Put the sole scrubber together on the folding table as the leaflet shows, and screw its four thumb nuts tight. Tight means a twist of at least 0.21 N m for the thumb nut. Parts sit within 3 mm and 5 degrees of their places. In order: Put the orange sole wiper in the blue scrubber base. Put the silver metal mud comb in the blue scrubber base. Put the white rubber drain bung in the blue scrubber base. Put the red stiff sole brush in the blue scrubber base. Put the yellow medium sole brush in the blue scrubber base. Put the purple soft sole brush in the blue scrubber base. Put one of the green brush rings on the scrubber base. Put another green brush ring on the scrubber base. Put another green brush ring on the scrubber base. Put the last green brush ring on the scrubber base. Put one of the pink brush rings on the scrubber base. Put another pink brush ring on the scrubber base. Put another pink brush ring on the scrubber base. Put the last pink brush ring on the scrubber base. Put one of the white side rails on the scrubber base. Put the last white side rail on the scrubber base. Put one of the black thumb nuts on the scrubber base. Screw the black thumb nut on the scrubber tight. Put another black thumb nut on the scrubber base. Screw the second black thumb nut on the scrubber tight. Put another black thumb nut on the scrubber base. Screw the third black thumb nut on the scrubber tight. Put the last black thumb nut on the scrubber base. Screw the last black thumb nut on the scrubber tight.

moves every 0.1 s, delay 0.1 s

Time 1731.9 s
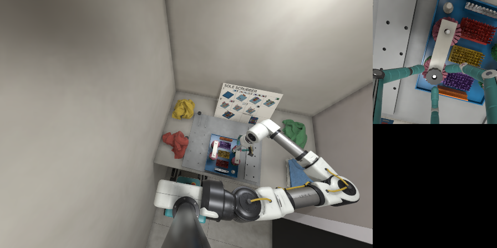C566 R588749314499600500408499539046t500471699i525514699m474515699e644657248

R498499499500427500500
R499499499500427500500
R499498500500427500500e500496497
R500498500500426500500
R499498500500426500500
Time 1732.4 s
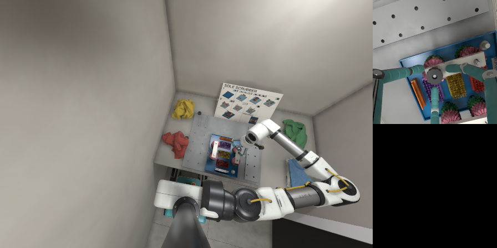C566 R589749314499600499424499435046t500471699i526515699m474515699e644658249

R499500499501426500500
R499499499501426500500
R499499499501426500500
R499498498500426500500
R499499499500427500500
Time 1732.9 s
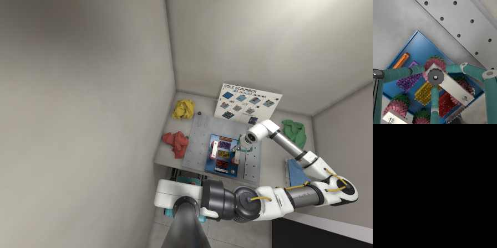C566 R590750316500600499507499400046t500471699i526515699m474515699e644659249

R499499499500427500500e501496498
R499499500500427500500
R499498500500426500500
R499498500500426500500
R499499499500426500500
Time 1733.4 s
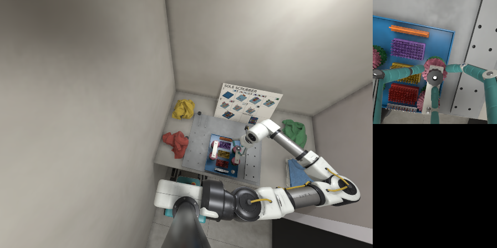C566 R589749316501600500593499463046t500471699i526515699m474515699e644657249

R499499499500426500500
R499499499500426500500
R499499499500426500500e501497498
R498499500500426500500
R498499500500427500500
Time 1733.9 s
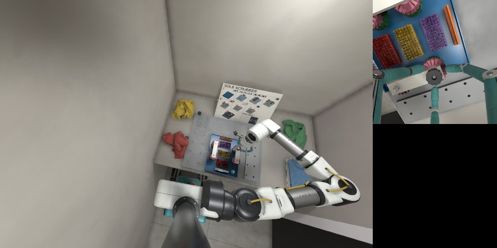C566 R588749316500600500585500552046t500471699i526515699m474515699e644657249

R498498500500427500500
R499499499500427500500
R499499499500426500500
R499499499500438500500
R499499499500460500500
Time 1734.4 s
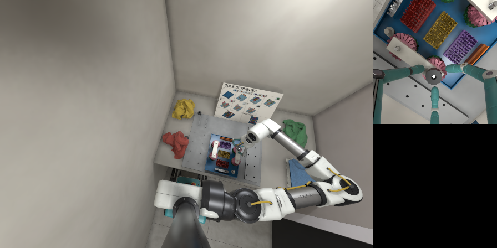C566 R587748315500600501490499599046t500471699i526515699m474515699e644655249

hold
hold
hold
hold
Rt500503500i498499500m502499500
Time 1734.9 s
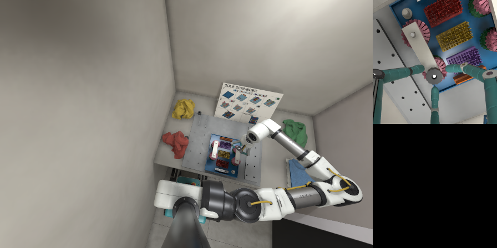C566 R587748314499600500465499594046t500471699i526515699m474515699e644655248

Rt500508500i494496500m507496500
Rt500512500i490494500m510494500
Rt500512500i491494500m510494500
Rt500501500i495497500m504498500
Rt500505498i495497498m504497498
R498499500t500513495i486491494m514492494
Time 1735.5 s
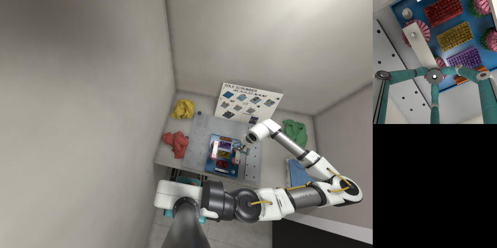C566 R587748314499600500465499594027t500479700i517510699m484509699e644655248

Rt500521492i477487490m523487490
hold
Ri479487491m521487491
R498498500500503500500i480486491
R498498500500520500500
R498498500500540500500
R498498500500555500500
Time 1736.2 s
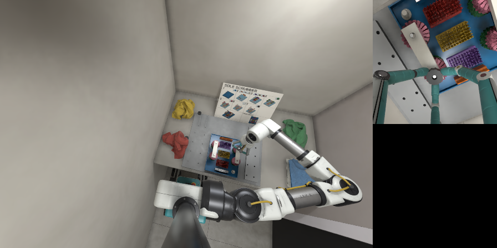C566 R587748314499600500470500595024t500481699i516510698m485510698e644656249

R498498500500562500500m520486491
R498498500500564499500
R498498500500565499500
R498498500501566500500
R498498500501566500500e501498495
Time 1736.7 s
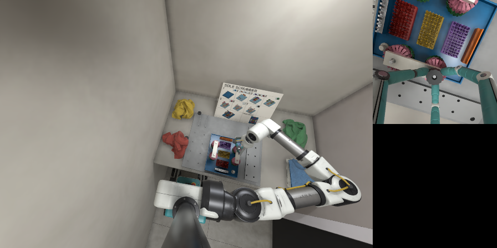C566 R587748315500600500556500583024t500481699i516510698m485510698e644657249

R498498500501566500500m520485491
R498498500500562500500
R498498500500546500500
hold
hold
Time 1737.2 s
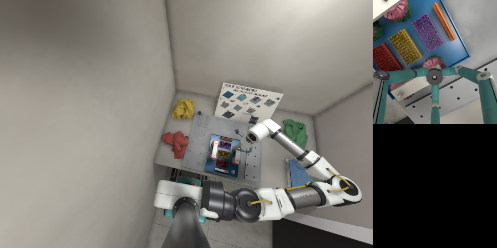C566 R588748316501600500598499520024t500481698i516510698m485510698e643656248

hold
Rt500518494i480485491m519483491
hold
R498498501501511500500
R498498501501531500500
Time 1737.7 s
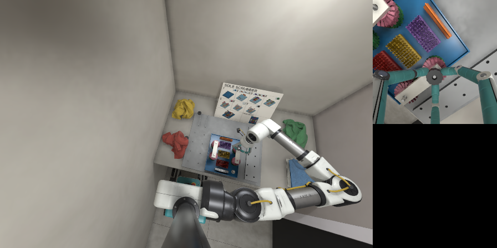C566 R588748316501600500599499511024t500481698i516509698m485510698e643656248

R498498500501549500500
R498498500500560500500
R498498500500564500500e500498497
R498498501500565500500
R498498501501566500500i479487491m518481491
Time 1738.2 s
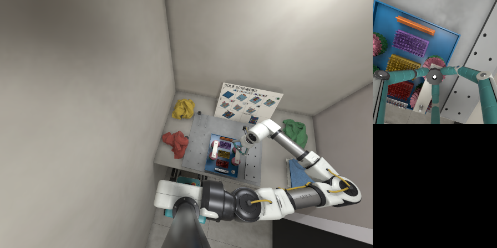C566 R589748315501600499584499446024t500481698i517508698m486510698e643656248

R499499501501566499500
R499498501501566499500
R499498502500566500500i477488491m516480491
R499498502500556500500
R500498502500537500500i475490490m514478491
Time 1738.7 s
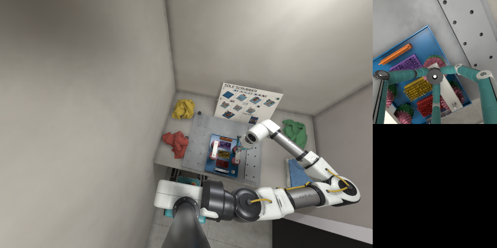C566 R590748315500600499510499401024t500481698i518507698m487512698e644658248

hold
Ri474491490m513476491
hold
hold
Rt500522492i470489488m517473488
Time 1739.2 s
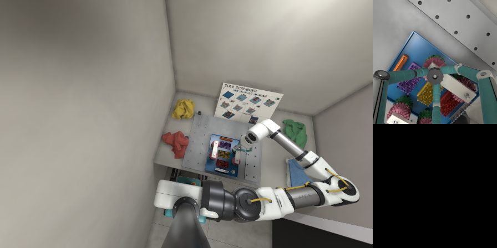C566 R590748315500600499487499401024t500481698i518508698m487512698e644658249

Rt500524491i467488486m520470486
R500498501501503499500t500525491i466488486
R500498500501514499500m520469486
R500498500501525499500i466488485
R500498500501525500500
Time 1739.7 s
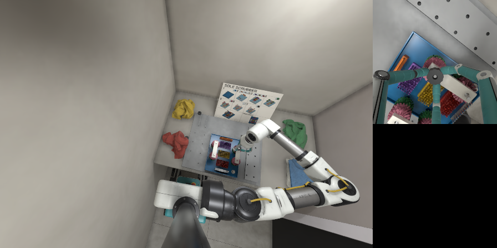C566 R590748314500600499484499401024t500482698i518508698m487511698e644658248

hold
R501498500500508500500t501524491m520468485
hold
Rt501524491i466489486m519467485
hold
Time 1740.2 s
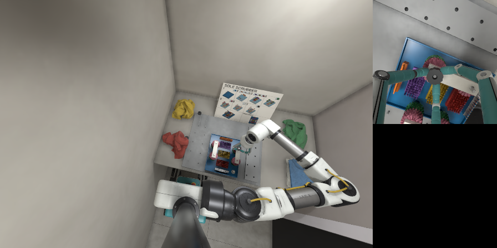C566 R590748314500600499464499407024t500481698i517508698m487511698e644658248

R500498501500505500500
R500498501501513499500e501496498
R500498501501516499500
Rt501524491i466490486m519467485
R500498501500507500500
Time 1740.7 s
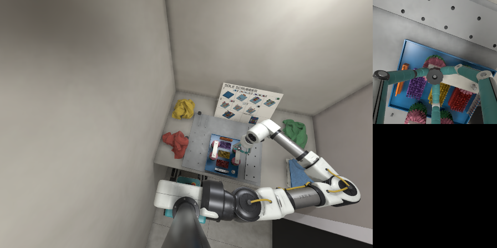C566 R590748314500600499456499410024t500481698i517508698m486511698e644657248

hold
Rt501524491i466491486m518466485
hold
Rt501518494i475491490m518478489
Rt500506498i491497497m505491497
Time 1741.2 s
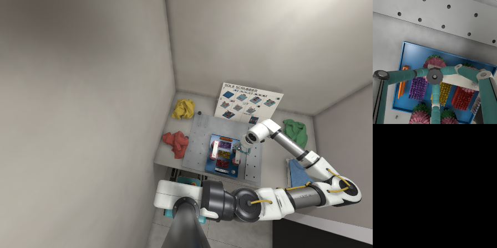C566 R590748314500600499452499412024t500481698i517509698m486510698e644656248

Rt500499500i501500500m499500500
Rt500499500i501501500m499500500
Rt500498500i501501500m498500500
Rt500498500i501501500m498499500
Rt500494500i504503500m493501500
Rt500493501i505504501m489501501
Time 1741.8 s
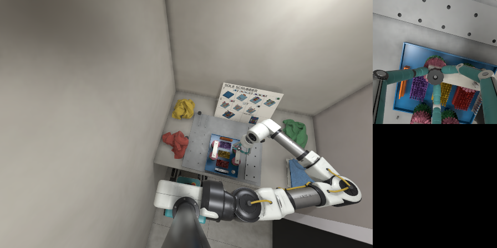C566 R590748314500600499451499413031t500478698i520510699m484514699e644656248

Rt500494501m490502501
Ri503503501m495501501
Rt500498500
hold
hold
hold
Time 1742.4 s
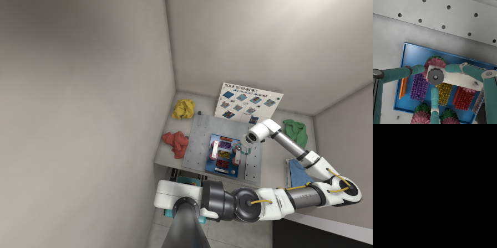C566 R590748314500600499451499413047t500470699i526515700m474515700e644656248

R499492499
R499484499
R499474499
R499469499
R499474499
hold
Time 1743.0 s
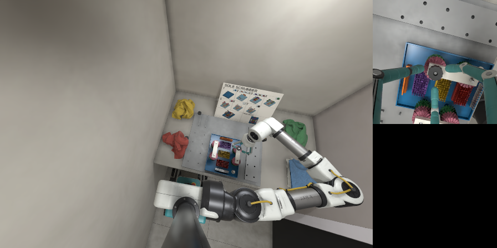C566 R590741314500600499451499413047t500470699i526515700m474515700e644655247

hold
hold
hold
R493498506500498500500i499499500m501499500
R486498513500494500500i500500499m501500500
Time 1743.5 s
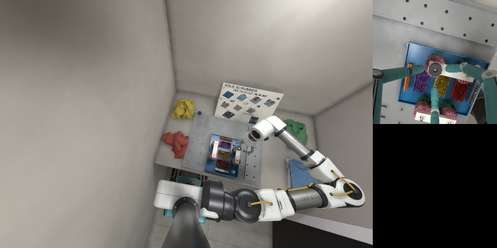C566 R590738314500600499451499413047t500470699i526515700m474515700e644654247

R477498522500490500500i500500499
R470498529500487500500i501500500
R464497535500484500500i500500501
R460496540500482500500
R457495543501481500500e479501559
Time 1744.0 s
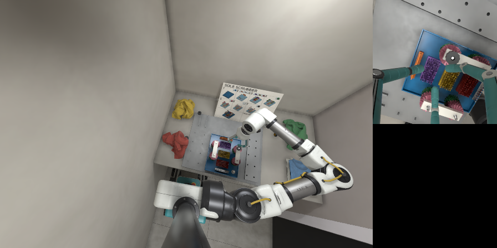C566 R579737326500600499468499405046t500470699i526515700m475515700e640656266

R456495545501480500500
R456496544501480500500
R457496542501480500500
R458496542501481500500
R459497542501481500500
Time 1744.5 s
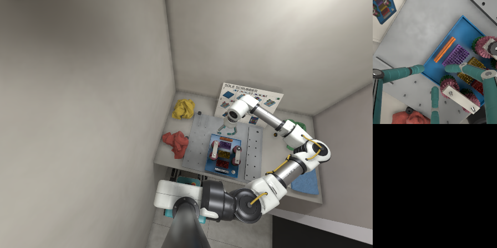C566 R564736343500600499492499400046t500470699i525514700m475515700e632657285

R461503543501482500500
R463511544501484500500
R466519545501486500500
R468524546501488500500
R470526546501489500500
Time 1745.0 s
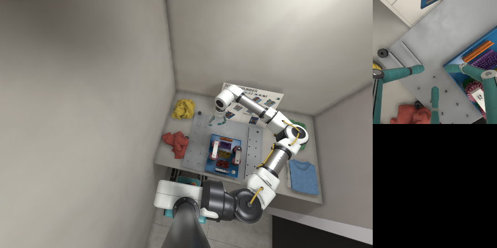C566 R548741363500600499517499401046t500470699i525514700m475515700e614660306

R471527545501489500500
R471527545501489500500
R471528545501489500500
R470529545501489500500
R470530545501489500500
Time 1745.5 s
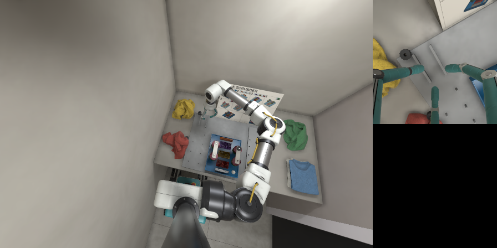C566 R537752382501600498532498405046t500470699i525514700m475515700e597666319

R473529541502490500500
R477528536502492500500
R483526526502494500500
R489526516501496500500
R494523508
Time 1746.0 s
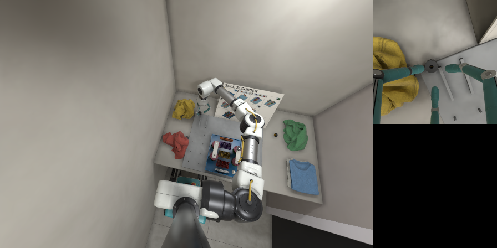C566 R529764395501600499542499409046t500470699i525514700m475515700e580673325

R497518503
R499511500
hold
hold
hold
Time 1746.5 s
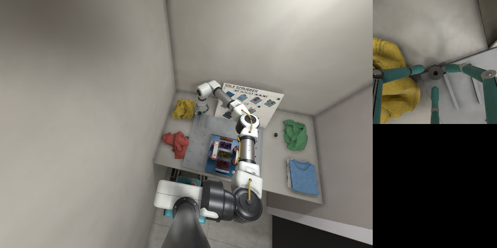C566 R528769397500600499543499410046t500470699i525514700m475515700e578675325

hold
R500501499
R500503499
R500506499
R500507499
R500509499
R500509498
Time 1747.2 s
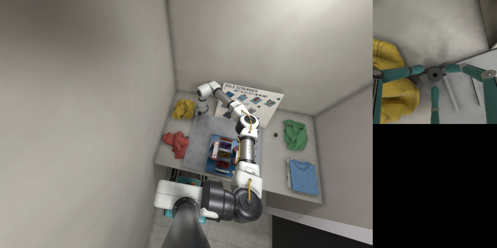C566 R529771397500600499543499410046t500470699i525514700m475515700e577676325

R500507498
hold
hold
hold
Rt500502500i497498500m502498500
Rt500508500i492496500m507495500
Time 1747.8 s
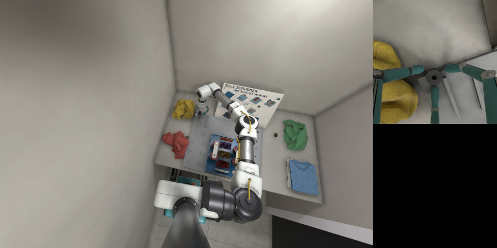C566 R529774396501600499543499410046t500470699i525514700m475515700e577677325

Rt500511500i489494500m510494500
Rt500511500i489494500m511494500
Rt500505500i495497500m505498500
Rt500503499i494496498m506497498
Rt500511496i484491493m516491493
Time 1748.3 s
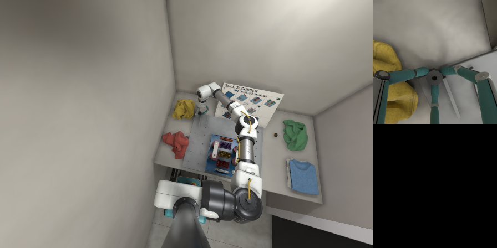C566 R529774397501600499543499410027t500480700i517510701m483510700e577677325

Rt500519493i475485489m525485489
Rt500520492i474485488m526485488
Rt500519493
Ri474486489
Ri474487489m526484488
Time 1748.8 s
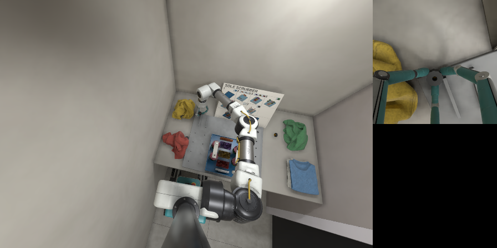C566 R529774396500600499543499410024t500482698i515508699m484510699e577677325

hold
hold
hold
R498491500
R498482500
R498470499500499500500
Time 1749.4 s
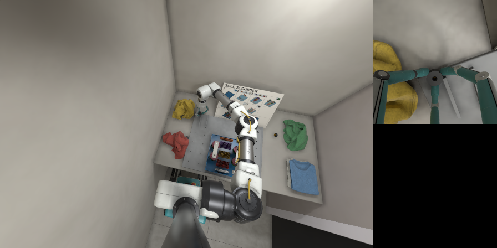C566 R529774396500600499543499410024t500482698i515509699m483510699e577677325

R500464495500496500500
R506462487500490500500
R512463478500483500500
R517466471500479500500
R519467468500476500500
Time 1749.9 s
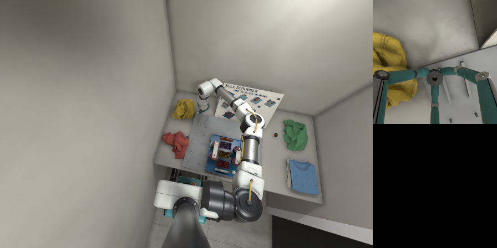C566 R531759393501600500553500415024t500482698i515509699m483510699e588669323

R519468467499475500500t500517495i473488489
R519468467499475499500
R518469467499475499500e533481483
R518470467499475499500
R519472467499474500500
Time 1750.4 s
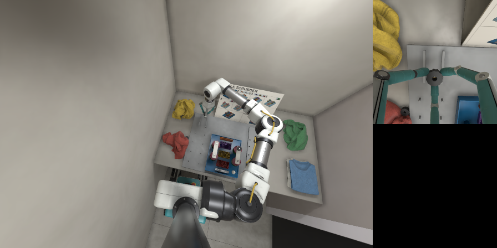C566 R538748382501600501577500436024t500482698i515509699m483509699e599663317

R519475466499474500500
R521480463499475500500
R521486461499475500500
R522490459499475500500
R522492459499475500500
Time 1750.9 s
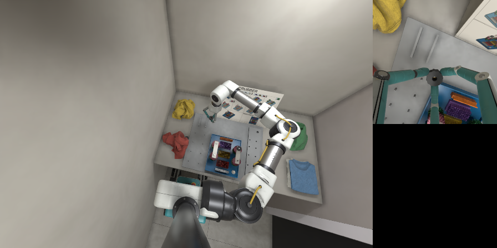C566 R547739366501600501595499470024t500482698i515509699m483509699e615658306

R523493458499475500500
R523494457499475500500
R523495458499475500500
R522494459499475500500
R522494459500474499500
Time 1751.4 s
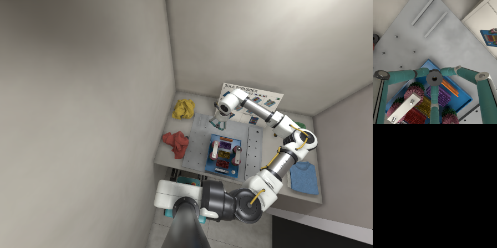C566 R555737350500600501600500505024t500482698i515509699m483509699e627656293

R522493459500474499500
R522493458500474500500
R523492458499475500500e524493457
R523493458499475500500
R523494459499475500500
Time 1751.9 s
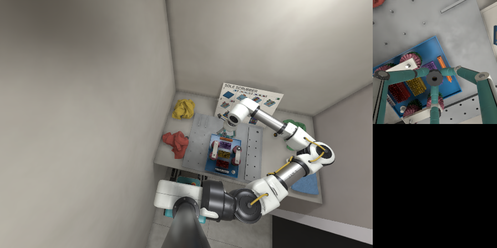C566 R564734334500600501592499540024t500482698i515509699m483509699e636653277

R523493459499475500500
R523493459499475499500
R520495461499475499500
R517499463499475499500e511497453
R514504466499475500500
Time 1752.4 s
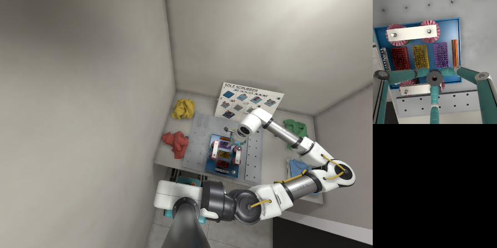C566 R573731317500600501572499569024t500482698i515509699m483509699e642652258

R512508467499475500500
R511510468500475500500
R511511469500475500500
R511510470500475500500i474487489m528485488
R510509471500475500500
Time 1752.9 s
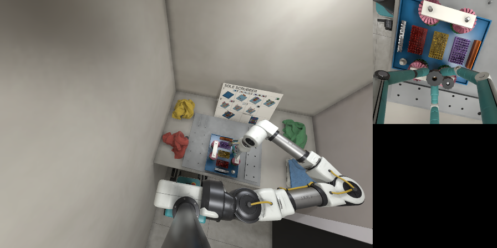C566 R578737306500600501547499588024t500482698i515509699m483509699e644654246

R509508474499476500500
R507509478499479500500
R504510485500482500500
R502512490500485499500
R500511494500488499500
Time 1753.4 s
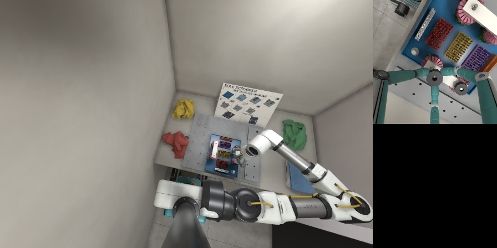C566 R582741295499600501514500599024t500482698i515509699m483510699e645654234

R499509497500492500500
R498505499500495500500
hold
hold
hold
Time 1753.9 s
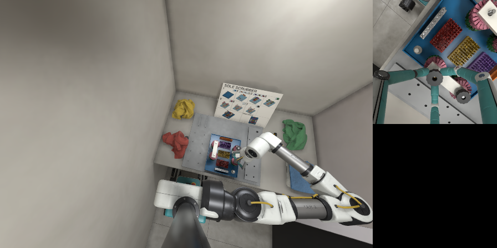C566 R582745294500600500505500600024t500482698i515509699m483510699e645654234

Rt499516495m528485487
R498499499
hold
hold
hold
hold
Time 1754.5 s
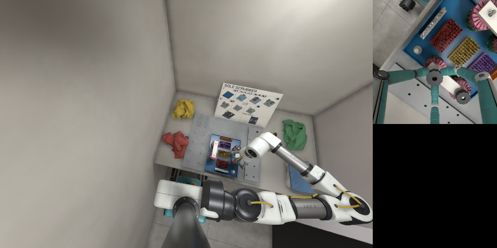C566 R582745294500600500504500600024t500482698i515509699m483510699e645654234

hold
R499500500t499516495i473489488
R499501499
R499502499
R498503499
R498503499
hold
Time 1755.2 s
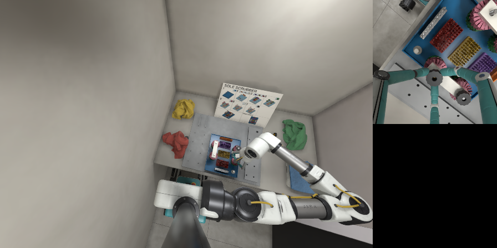C566 R582746294500600500504500600024t500482698i514509699m483509699e645654234

R498501500
Rt499515496i477489491
Rt499515496m528486488
Rt499515496
R499499499t499515496
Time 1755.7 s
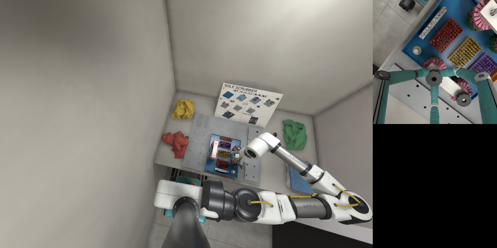C566 R582746294500600500504500600021t500483698i513508698m484509699e645655235

hold
R499500499
hold
R498502499t499515495
R498502499
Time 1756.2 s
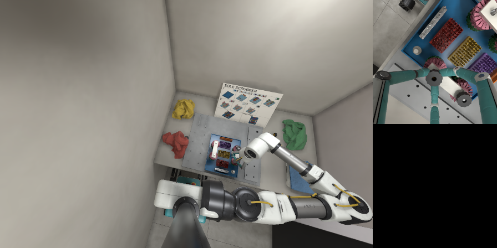C566 R582747294500600500504500600021t500483699i513508698m484509699e645655234

R498502499
R499501499
hold
hold
hold
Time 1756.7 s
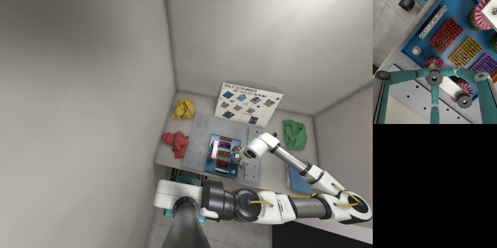C566 R582748294500600500504500600021t500483698i513509698m484509699e645655235

R498499499500522500500
R498499500500545500500
R499499500500563500500
R499499500501570500500
R499499500501572500500t499514495m527483487
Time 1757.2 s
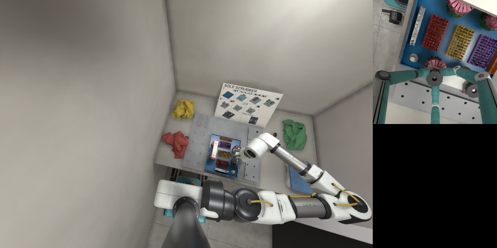C566 R582748295500600500557500582021t500483698i514508699m485510699e645655235

R499499500501572500500
R499499500500572500500
R499499500500572500500
R499499499500573500500
R499499499500573500500t499514496i476491491m526483488
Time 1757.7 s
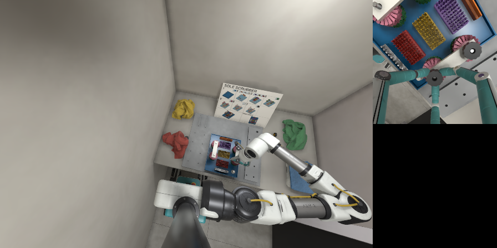C566 R583748296501600500600499506021t500483698i514508699m485510698e644655234

R499499498500573500500
R499499498500573500500
R499499498500573500500t499514495m526482487
R499499498500572500500
R499499498500572500500
